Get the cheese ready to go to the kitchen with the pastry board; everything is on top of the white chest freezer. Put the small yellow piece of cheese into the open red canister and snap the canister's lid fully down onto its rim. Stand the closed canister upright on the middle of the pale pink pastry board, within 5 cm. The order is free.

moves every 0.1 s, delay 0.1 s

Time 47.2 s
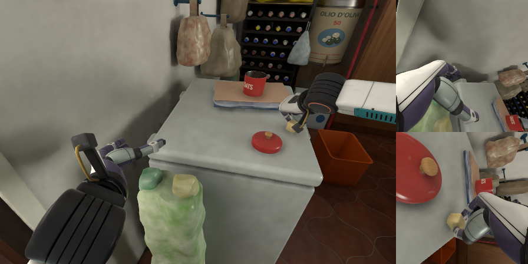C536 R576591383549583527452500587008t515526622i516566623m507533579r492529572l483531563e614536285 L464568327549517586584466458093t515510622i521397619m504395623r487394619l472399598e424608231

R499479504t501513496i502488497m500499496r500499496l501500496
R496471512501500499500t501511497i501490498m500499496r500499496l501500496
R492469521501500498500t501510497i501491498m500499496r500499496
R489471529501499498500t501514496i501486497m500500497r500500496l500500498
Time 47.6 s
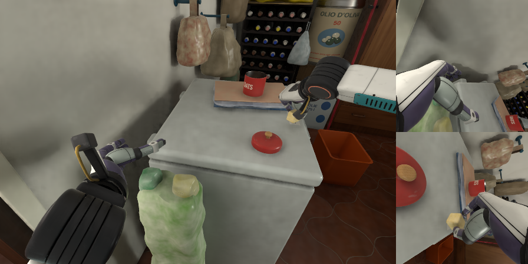C536 R574580388550582528451500587008t515526622i515566623m507532574r492528567l483530559e612538289 L464568327549516586584466458093t515510622i521397619m504395623r487394619l472399598e424608231

R487474534502498498500t501515496i502485497m500500497
R487475536502498497500r500500497
R486476538502499496500m500501498r500501497
R485477540503499497500e463506534
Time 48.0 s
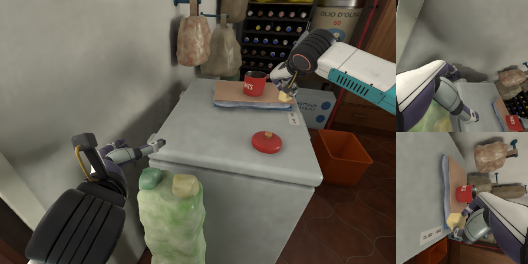C536 R568568406552580531449500586008t515526622i515566623m507532571r492529564l483530557e599547302 L464568327549517586584466458093t515510622i521397619m504395623r487394619l472399598e424608231

R484478542503498497500t501512497i502488498m500501498
R485478542503498496500t501511497i501490498
R484481543503498496500t501509498i501492499r499500499
R484482544503498496500t500508498i500494499m500500501
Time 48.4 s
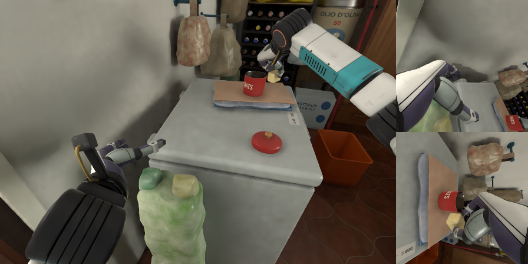C536 R562560423555577534447500585009t515525622i516566623m507533570r492529564l483530557e580546316 L464568327549517586584466458093t515510622i521397619m504395623r487394619l472399598e424608231

R485485542503498497500t500507498i500495499m500500502r499500500l501501501
R486490539503498497500i500496499m500500503l501501502
R489498530503499497500t501507498m500500503r500501501l501500503
R493506518t501509498i501494499
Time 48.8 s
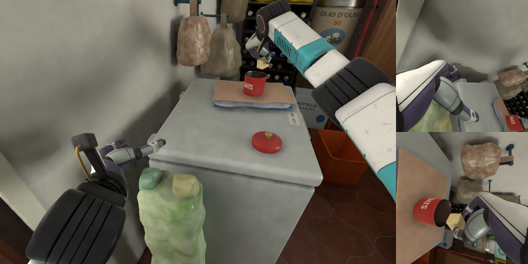C536 R556556440557574537445501583009t515525622i515566623m507533573r492529565l483531558e558537325 L464568327549517586584466458093t515510622i521397619m504395623r487394619l472399598e424608231

R498511509502500499500t501510497i501492498r500500499
R501510504t501512497i502489498m500500498l501500500
R500506501t501515496i502486497r499500497l501500499
Ri502485497m500500497
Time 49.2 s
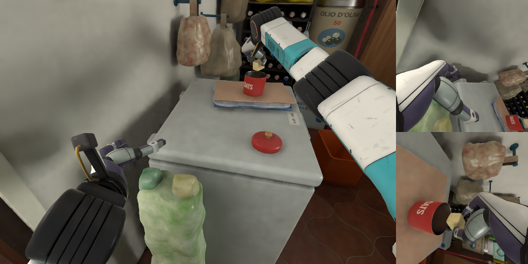C536 R555560442557573538445500583008t515526622i516567623m507533572r492529565l483531558e554537326 L464568327549517586584466458093t515510622i521397619m504395623r487394619l472399598e424608231

hold
R501500500r500500498l501500500
hold
hold
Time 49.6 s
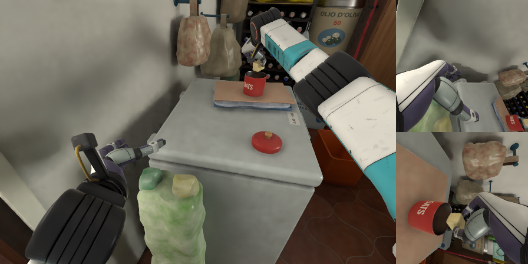C536 R555560443558572538445500584008t515526622i515566623m507533570r492529564l483530557e554537326 L464568327549517586584466458093t515510622i521397619m504395623r487394619l472399598e424608231

R500505499
R500512499
R500517500
R500517500
